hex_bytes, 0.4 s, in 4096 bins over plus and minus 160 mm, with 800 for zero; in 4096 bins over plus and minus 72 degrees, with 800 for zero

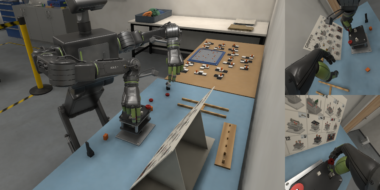R -37 542 752, 1 100 0, 2 0 -100, 17, tips 14 30 124, 24 62 125, 6 62 125, -10 43 56, -22 42 51. L 134 458 972, 1 100 0, -2 0 100, 30, tips 16 -24 124, 23 -69 126, 6 -69 126, -9 -40 66, -21 -39 60. Base. Camera 673, -1 50 87, 100 2 0

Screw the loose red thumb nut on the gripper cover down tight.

80B8087F4801807B3FF92800800800800800800800800800800800800800800800800800800800800800B20800800800800800800800800800800800800800800800800800800
